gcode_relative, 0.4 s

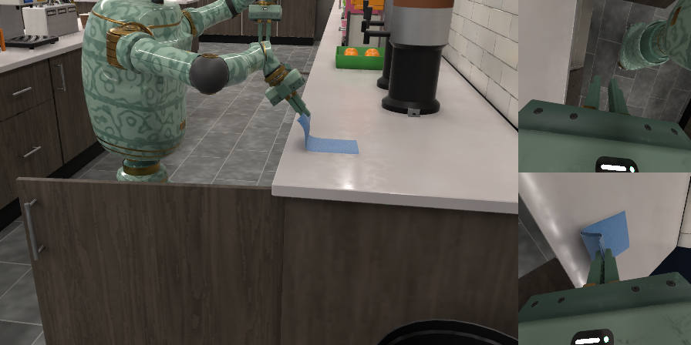R 566 -126 957, 63 -1 -78, 78 0 63, 3. L 386 256 1106, 1 -29 -96, -100 0 -1, 14. Camera 659 -1584 1366, -14 91 -38, 99 16 1

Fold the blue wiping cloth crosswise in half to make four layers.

T1 G91 G1 X47.1 Y-0.3 Z0.9 A0.7 B14.6 C0.1 S0.0
